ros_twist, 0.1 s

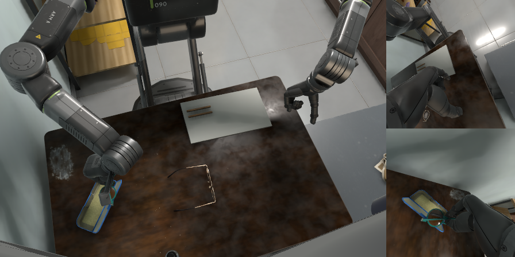R 511 -289 130, 4 10 -99, -42 -90 -11, 0, tips 15 42 124, 24 50 126, 6 51 125, -10 43 56, -22 42 51. L 432 327 151, 51 0 -86, 80 37 47, 54, tips 15 0 124, 15 -94 125, 6 -44 74, -10 -40 66, -21 -39 60. Base. Camera 833 -117 1019, -43 11 -89, 22 98 1

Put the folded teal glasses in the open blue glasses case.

right_twist: {linear: {x: 0.056, y: -0.135, z: -0.049}, angular: {x: 0.04, y: 0.07, z: -0.70}}
right_gripper: {position: 0.000}
right_thumb: {thumb_x: 0.000, thumb_y: 0.010, thumb_z: 0.000}
right_index: {index_x: -0.002, index_y: -0.012, index_z: -0.004}
right_middle: {middle_x: 0.000, middle_y: 0.000, middle_z: 0.000}
right_ring: {ring_x: 0.000, ring_y: 0.000, ring_z: 0.000}
right_little: {little_x: 0.000, little_y: 0.000, little_z: 0.000}
left_twist: {linear: {x: 0.000, y: 0.000, z: 0.000}, angular: {x: 0.00, y: 0.00, z: 0.00}}
left_gripper: {position: 0.054}
left_thumb: {thumb_x: 0.000, thumb_y: 0.000, thumb_z: 0.000}
left_index: {index_x: 0.000, index_y: 0.000, index_z: 0.000}
left_middle: {middle_x: 0.000, middle_y: 0.000, middle_z: 0.000}
left_ring: {ring_x: 0.000, ring_y: 0.000, ring_z: 0.000}
left_little: {little_x: 0.000, little_y: 0.000, little_z: 0.000}
cmd_vel: {linear: {x: 0.000, y: 0.000}, angular: {z: 0.00}}
